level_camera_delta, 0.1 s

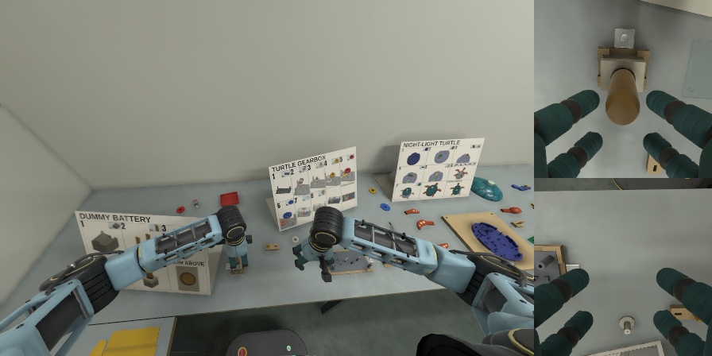R 140 595 210, 0 100 0, -100 0 -8, 48, tips 19 -32 131, 19 32 131, -19 32 131, -19 -32 131. L -95 638 245, 0 100 0, -13 0 99, 33, tips 19 24 131, 19 -25 131, -19 -24 131, -19 24 131. Base. Camera 741, 0 72 70, 100 0 0

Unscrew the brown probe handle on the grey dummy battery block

R500500500500500500501t500499500i500500500m500500500r500500500 L500500500500500500483t500489500i500511500m500506500r500489500 B500500500
